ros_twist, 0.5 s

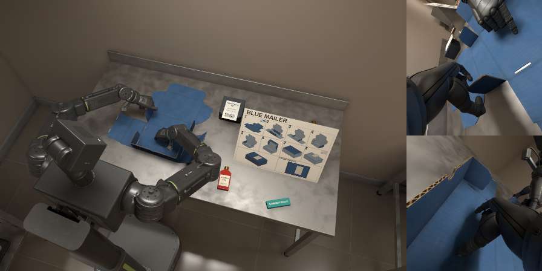R 488 -7 12, 1 2 -100, 10 99 2, 58, tips 12 -11 103, 13 83 105, 5 36 62, -8 34 55, -18 33 50. L 622 132 58, 25 5 -97, -21 98 0, 25, tips 14 -13 91, 13 -65 92, 6 -37 60, -8 -34 55, -18 -33 50. Base. Camera -162 -494 1444, 46 19 -87, 37 -93 0

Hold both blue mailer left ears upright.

right_twist: {linear: {x: -0.001, y: 0.000, z: 0.000}, angular: {x: 0.00, y: 0.00, z: 0.00}}
right_gripper: {position: 0.043}
right_thumb: {thumb_x: 0.002, thumb_y: -0.002, thumb_z: 0.000}
right_index: {index_x: -0.003, index_y: 0.002, index_z: -0.001}
right_middle: {middle_x: 0.000, middle_y: 0.000, middle_z: 0.000}
right_ring: {ring_x: 0.000, ring_y: 0.000, ring_z: 0.000}
right_little: {little_x: 0.000, little_y: 0.000, little_z: 0.000}
left_twist: {linear: {x: 0.000, y: 0.000, z: -0.003}, angular: {x: 0.00, y: 0.00, z: 0.00}}
left_gripper: {position: 0.025}
left_thumb: {thumb_x: 0.000, thumb_y: 0.000, thumb_z: 0.000}
left_index: {index_x: 0.000, index_y: 0.000, index_z: 0.000}
left_middle: {middle_x: -0.002, middle_y: 0.001, middle_z: 0.004}
left_ring: {ring_x: 0.000, ring_y: 0.000, ring_z: 0.000}
left_little: {little_x: 0.000, little_y: 0.000, little_z: 0.000}
cmd_vel: {linear: {x: 0.000, y: 0.000}, angular: {z: 0.000}}
